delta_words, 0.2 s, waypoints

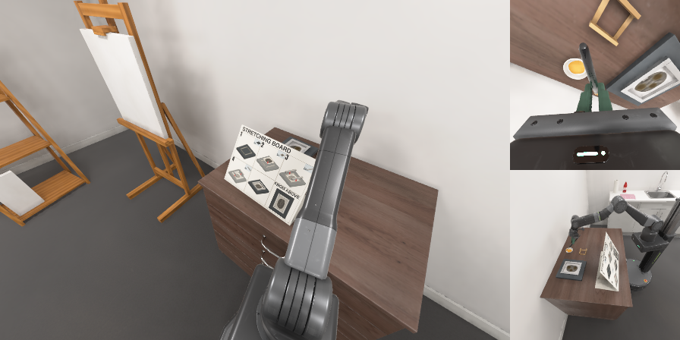R 427 593 849, 0 94 33, -100 0 -1, 10. Base. Head 22 42. Camera 743, 0 67 74, 100 0 0

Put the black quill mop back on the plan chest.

R right 30 down 14 near 18 tipaway 4 cw 3 tipright 1 close 10 B500500500
